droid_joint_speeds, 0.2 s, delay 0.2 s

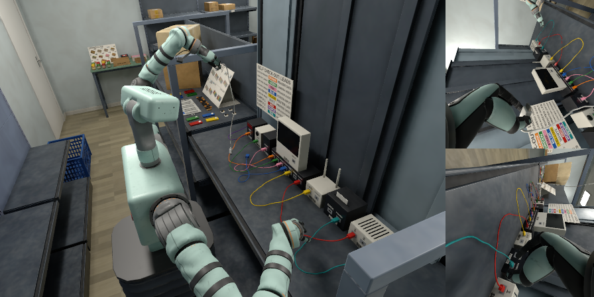R joints 18 80 -25 129 67 -42 -21, 436 -268 114, 68 -17 -72, 24 97 0, 14, tips 13 21 104, 13 59 105, 6 37 62. L joints -13 120 60 85 148 -92 -24, 385 389 543, 59 33 -74, -48 88 0, 3, tips 13 -29 104, 13 -52 105, 6 -38 53. Torso joints 387. Base. Camera -13 -774 882, 27 80 -53, 93 -36 -7

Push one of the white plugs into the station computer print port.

[0.00, 0.00, 0.00, 0.00, 0.00, 0.00, 0.00, 0.83, 0.000, 0.000, 0.000, 0.000, 0.000, 0.000, 0.000, 0.000, 0.000, 0.00, 0.00, 0.00, 0.00, 0.00, 0.00, 0.00, 1.00, 0.000, 0.000, 0.000, 0.000, 0.000, 0.000, 0.000, 0.000, 0.000, 0.000, 0.000, 0.000, 0.00]
